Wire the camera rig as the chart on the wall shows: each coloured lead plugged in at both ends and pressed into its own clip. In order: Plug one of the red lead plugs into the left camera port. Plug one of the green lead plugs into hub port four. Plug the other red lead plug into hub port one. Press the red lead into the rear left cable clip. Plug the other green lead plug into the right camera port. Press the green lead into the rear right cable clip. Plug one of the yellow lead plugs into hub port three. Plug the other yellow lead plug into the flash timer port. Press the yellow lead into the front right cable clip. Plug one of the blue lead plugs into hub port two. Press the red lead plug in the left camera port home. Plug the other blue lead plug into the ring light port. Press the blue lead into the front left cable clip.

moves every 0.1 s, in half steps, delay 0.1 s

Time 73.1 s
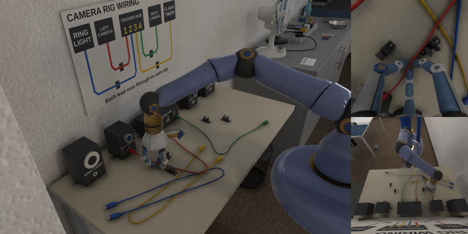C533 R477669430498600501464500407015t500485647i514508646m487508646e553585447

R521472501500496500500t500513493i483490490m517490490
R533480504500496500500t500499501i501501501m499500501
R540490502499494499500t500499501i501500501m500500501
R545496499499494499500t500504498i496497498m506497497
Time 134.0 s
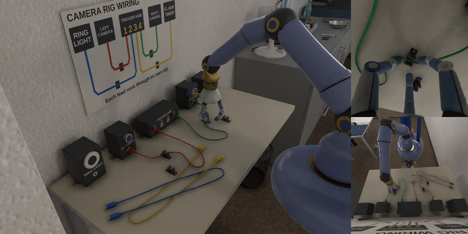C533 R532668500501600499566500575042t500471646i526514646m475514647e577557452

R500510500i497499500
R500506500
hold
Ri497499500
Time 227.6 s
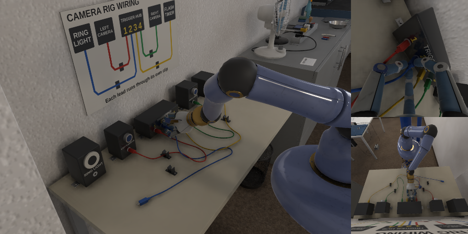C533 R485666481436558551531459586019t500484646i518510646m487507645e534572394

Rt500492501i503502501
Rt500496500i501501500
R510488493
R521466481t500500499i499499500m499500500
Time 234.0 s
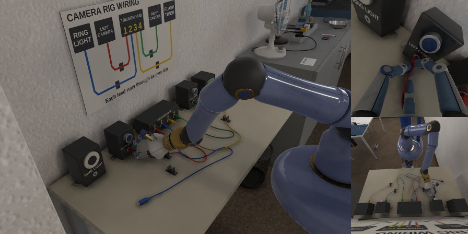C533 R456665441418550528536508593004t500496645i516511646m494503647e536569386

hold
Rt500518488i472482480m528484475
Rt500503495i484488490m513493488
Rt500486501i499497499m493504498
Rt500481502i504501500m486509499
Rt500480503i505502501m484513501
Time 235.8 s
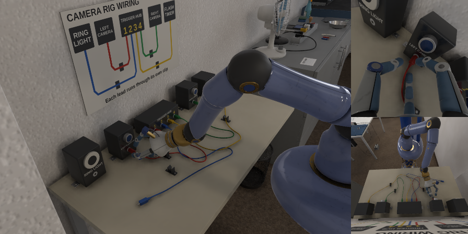C533 R459662440419552526536508593034t500476646i520512646m476513648e538564385

hold
R493502507501502501500t500501500m502499500
R487506513503502503500t500505498i493496497m507496497
R485508516504502504500t500502500i499499500m501499500
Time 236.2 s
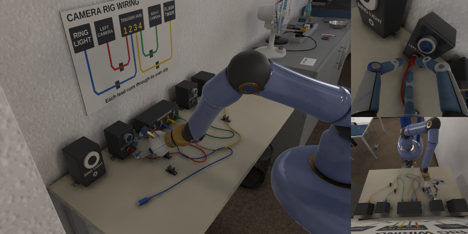C533 R458662441419551527536508593031t500477646i520512646m479512646e538565385

R486506514504502504500t500503499i496498499m504498499
R485506513504504504500t500509497i489494495m511494495
R486506511t500499500i500500501m500500501
R493504507501502501500t500505498i494496497m506496497
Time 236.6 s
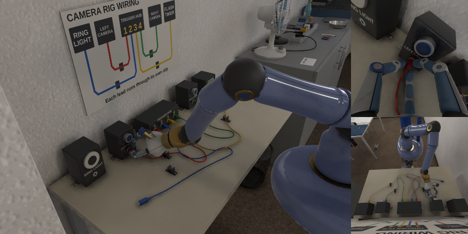C533 R455664444418548530538506592015t500484644i512507643m487508644e536569385

R497500503t500495503i506503504m495503504
Rt500497502m496502502
Rm495503503
Rt500501501i499500501m501499501
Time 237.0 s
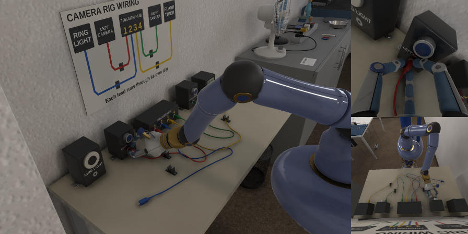C533 R454664444418548531538506592023t500480646i516509646m483510646e535570385

Rt500505500i496497500m504498500
Ri495497500m505497500
Rt500506500i495497500m505497500
Rt500505500i495497500m505497500
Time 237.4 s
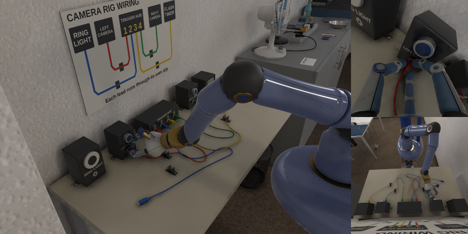C533 R454664444418548531538506592016t500484647i513507647m486508647e535570385

Rt500500499i495497500m501499500
Rt500499499i495497499
Ri495497499
Rt500503500i498499499m505497498
Rt500505498i496498497m507496496
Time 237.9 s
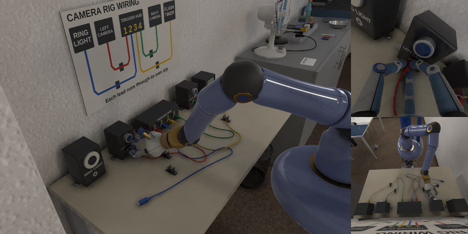C533 R454664445418548531538506592010t500484647i508504647m487507648e535570385

Ri496498497m507496497
Rt500504498i495498497
hold
Ri496498498
hold
R501500499
R503500497
R506500497
R506500497
hold
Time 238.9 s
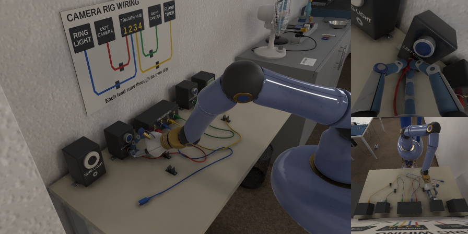C533 R454664444418548531538506592009t500485646i507504646m489508647e535570385

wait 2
Rt500510496i489494494m511490493
R500500500t500518490i479488485m522484484
Rt500526484i470483474m530479473
hold
R500502500
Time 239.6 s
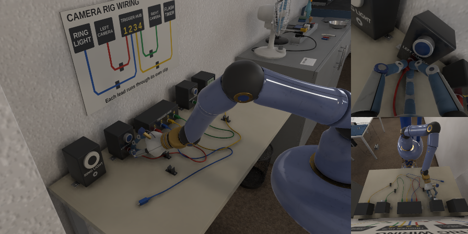C533 R454664445418547531539506592005t500487646i506503646m490507647e535570385

R497504503i472484475
R493504504
R492506506
R489506506
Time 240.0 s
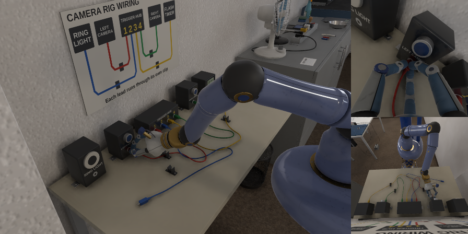C533 R454664445418547531538506592005t500487646i505503645m490507647e535570386

R487508507i473485477
R487508507
Ri473484476m531481474
hold
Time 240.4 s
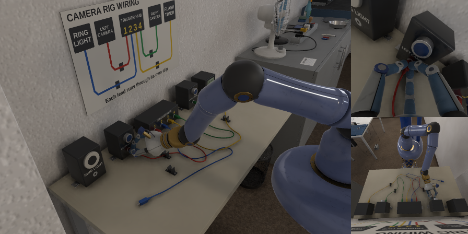C533 R454664445418547531538506592004t500487646i504502645m490507647e535571386

hold
R493506501t500513493i485492489m517489489
R499504499t500499500i500500501m500499500
R499504499i501500500m499500500e498504490
R499502499t500499500i501501500m498500500e499504493
R504498496t500499499i502501499m498500499
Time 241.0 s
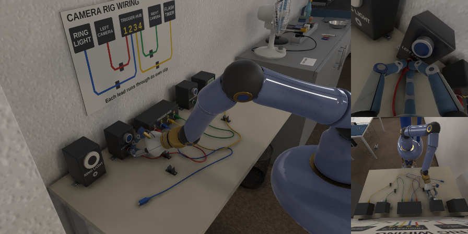C533 R454664445418547531538506592007t500485646i505503645m489508647e535571385

R511494491499498499500t500498500i502501500m498500500
R517492486497496497500t500491500i512507501m491504500
R517490486497496497500t500490500i513507501m490504499
R517490486497498497500t500494500i511507501
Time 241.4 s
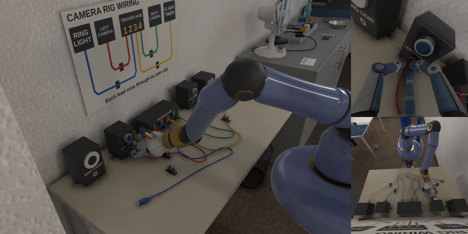C533 R456663443418549530537507593014t500482646i509505645m486510647e536568385

R515490487497498497500t500499500i506504501m497501500
R510494493
R504498499
hold
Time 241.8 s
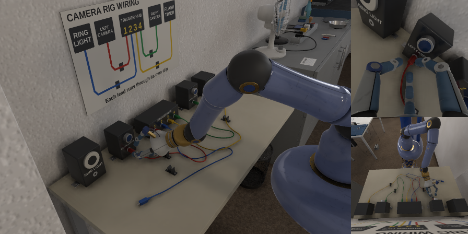C533 R459661440418551528536507593032t500476646i519511646m479512646e538564385

hold
hold
hold
R499498501
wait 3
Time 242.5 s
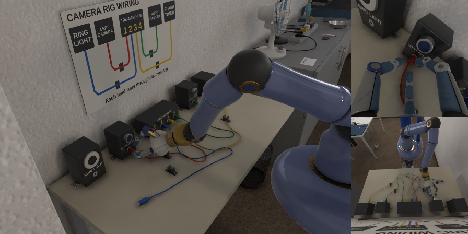C533 R459661441418551528536507593031t500476646i520512646m479512647e538564385

R513484481500496497500
R525470463503490494500e524460481
R531464446507474490500e530452487
R526472436511456486500
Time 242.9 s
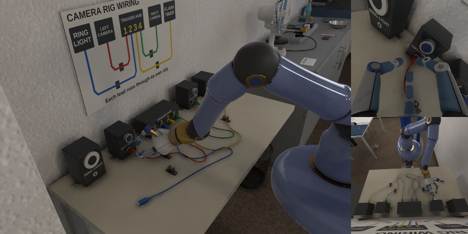C533 R462657435418552524531505595031t500476646i520512646m479512647e540560383

R522480435515446484500
R519486435518444484500
R515492436521442484500e517478508
R512498439521442487500e511486503
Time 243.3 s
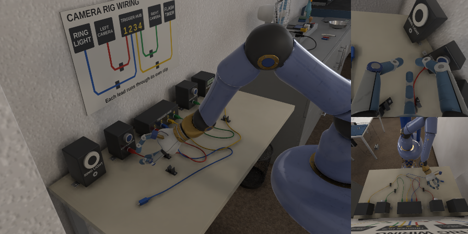C533 R467653421420560501494491599031t500476646i520512646m479512647e546551385

R511500438522442488500e507492501
R511500440523442491500e507494499
R512502436523442494500e503498494
R512508433523442497500e498502487
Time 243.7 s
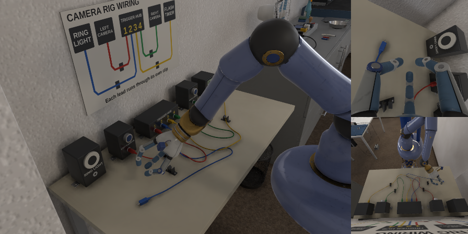C533 R469653408428567480454477586031t500476646i520512646m479512647e548549384

R511518432523444500500
R511530435520450500500
R508536449514466500500
R507538465507482501500
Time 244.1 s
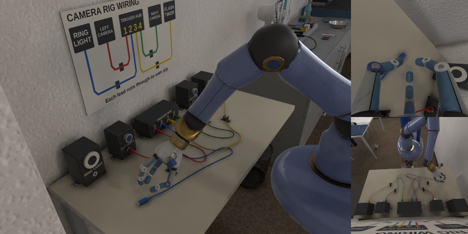C533 R472658393439571466427466559031t500476646i520512646m479512647e547550381

R505524483
R503510494500498500500
R500500500
hold
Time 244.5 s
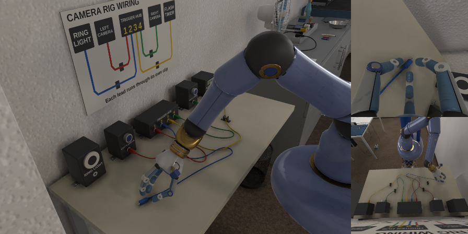C533 R473662390440572464424464554031t500476646i520512646m479512647e545553379

hold
hold
R487502502
R477508503
R479518504
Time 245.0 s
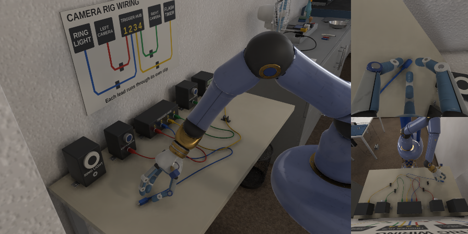C533 R472663390440572464424464554031t500476646i520512646m479512647e545554379

R487524502e483526497
R494524500e486524495
R497520500
R501512501
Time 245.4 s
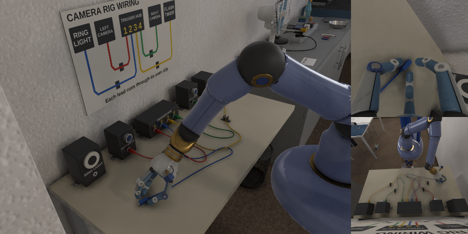C533 R468667390441572464424464554031t500476646i520512646m479512647e542559379

Rt500499501
hold
Rt500497502m499498500
Rt500499502i498499500m501497500
R499510501t500505501i496498500m503496500
R499514501t500503501m504497500
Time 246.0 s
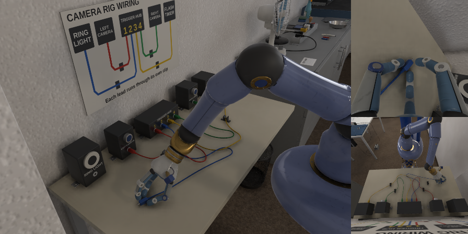C533 R469668390440572463424464554029t500479646i520512646m480512646e541559380

Rt500503501i496497500m503497500
Rt500501502i496497500m502497501
Rm502497501
Rt500499500i497498498m501497499
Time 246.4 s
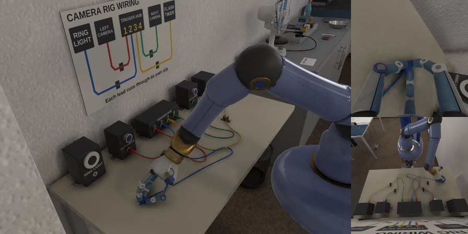C533 R469669391440571464424464554016t500487645i515509646m486510646e541560380

Rt500504497i491495494m508492494
Rt500509495i485492491m514489490
R499500501t500509495i487492492m514489490
R499492501t500510495i489494494m515488490
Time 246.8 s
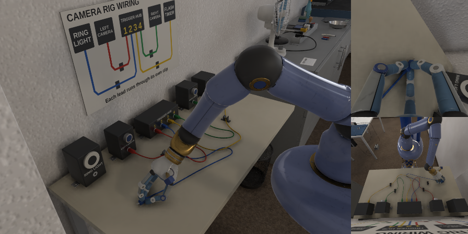C533 R469669390440572464424464554008t500489644i508505642m488510645e541560380

R499482501
R501474501t500508496i495497497m512489492
R501472501t500506497i500500501m509491494
R500474500i501500500
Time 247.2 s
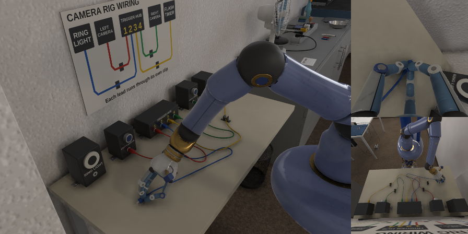C533 R468666391440572464424464554005t500488644i504502641m489509645e542558380

R500482500499500499500m508490494
hold
hold
hold
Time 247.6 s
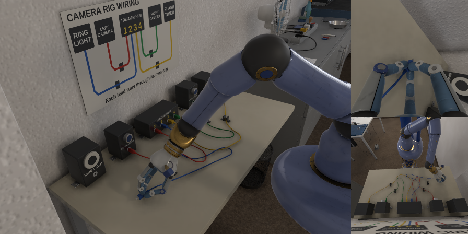C533 R469662391441572464424465555006t500488644i505503641m489509645e544555380

hold
R477496495500518503500
R456492491499536504500t500507496m508489494e505502466
R449492492499546504500t500508496i499499500m508488493e507504456
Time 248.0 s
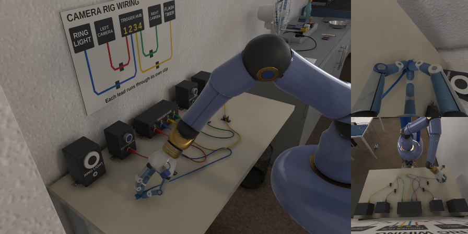C533 R465662390437571468429464561006t500488644i505503641m489509645e544555379

R450492499499550504500t500510495i497498499m510487492e507506453
R453494505500552506500t500512494i495497498m512486491
R458496509501554507500t500512493i495497497m513486490
R462498516501554507500m513485490
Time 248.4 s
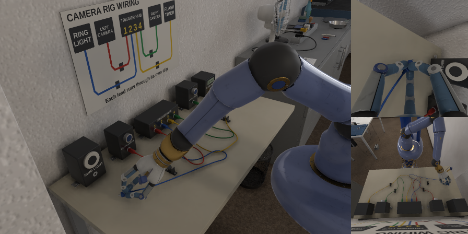C533 R455660391428569492455463582005t500488644i505502641m488508645e545556370

R463498520501554507500i496498498
R465498524501556507500
R465498524503554506500
R464500529503554506500
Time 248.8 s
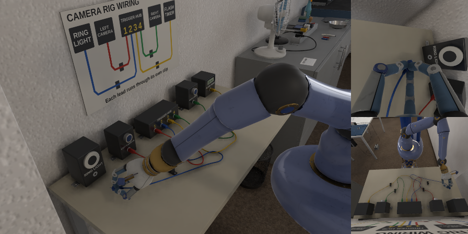C533 R447660396427566520491462592005t500488644i504502641m488508645e546562359

R461502532503554506500
R457506533503550506500
R454510533504542504500t499512494i498499499m512484490
R457512533504526504500
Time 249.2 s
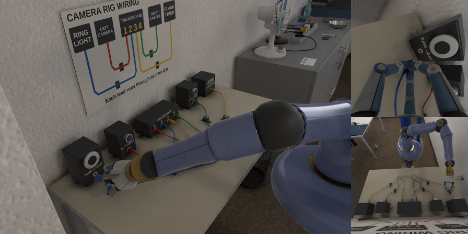C533 R438661404438564545525461589004t500488644i504502641m488508645e543577350

R465512527
R479508519t499510495i502501501m510485492
Rt499508495i505503502m507487493
Rt499508496i506503503m507488494
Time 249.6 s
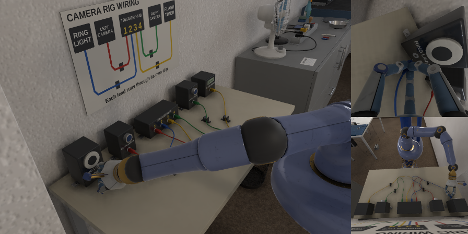C533 R432663408441562551532460586005t500488644i504502641m488508645e539588353

Rt499505497i501501500m506492496
Rt500504498i500501500m505494497
Ri499500499
hold
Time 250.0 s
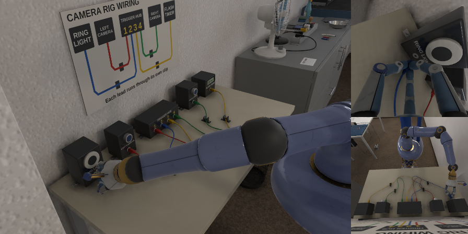C533 R432663408440562551532460586008t500487644i507504643m488508645e539588353

Rt500505498
R500500500501500501500
R496500504506500508500
R492500509511498514500
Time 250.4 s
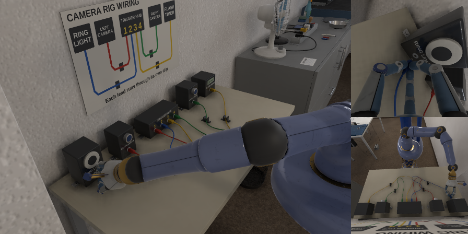C533 R432663409440561551533460586008t500487645i507504642m488508645e539588353

R490500507510498513500t500506497i499499500m506492496
R492498509i499500500m505493496
R493500507501500501500
R494500506
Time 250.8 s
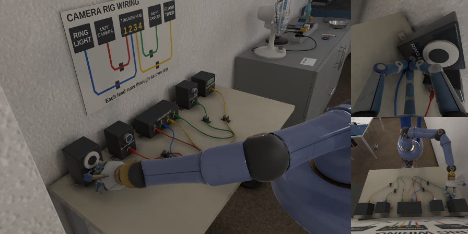C533 R430663411435554554535458584007t500487645i506504642m488508645e539595349

R494500503t500505498i501500500
R494500506t500506497i499499499m506491496
Rt499508496i497498497m508490494
Rt499509495i495497496m510489493
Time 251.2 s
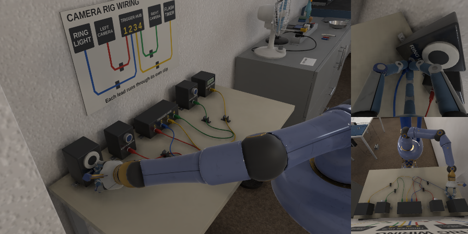C533 R429663411435554554534458584007t500487644i506504642m487508645e539595350

Rt499511494i494496496m512488492
Rt499512494i494497497m513487491
Rt499512494
Rt499512494i495497497
